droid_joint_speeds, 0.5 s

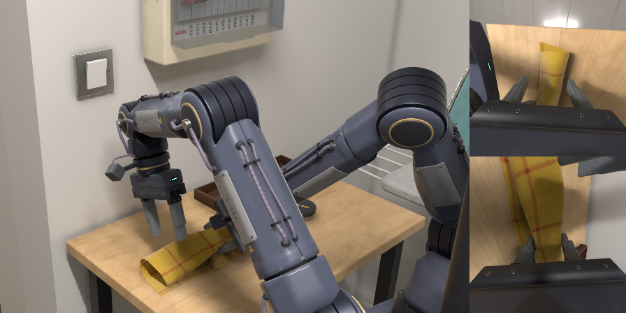R joints -82 57 -55 117 -10 4 -37, 473 17 42, 68 0 -73, 73 0 68, 46. L joints -23 47 -17 69 -4 89 -77, 497 122 85, -34 0 -94, 94 0 -34, 72. Torso joints 455. Base. Camera -320 760 722, 65 -64 -42, -69 -72 4

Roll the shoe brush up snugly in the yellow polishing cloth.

[-0.33, 0.53, -0.25, 0.20, 0.27, -0.47, 0.23, 0.67, 0.11, 0.38, 0.06, -0.52, 0.11, 0.53, 0.01, 0.34, 0.000, 0.000, 0.000, 0.000]
